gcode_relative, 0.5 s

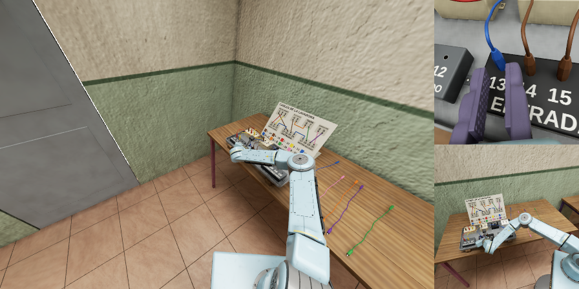R 780 13 96, 79 -49 -35, -53 -85 0, 16. Base. Camera 25 189 743, 76 5 -65, 6 -100 0

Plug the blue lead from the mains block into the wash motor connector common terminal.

G91 G1 X-17.0 Y10.6 Z16.5
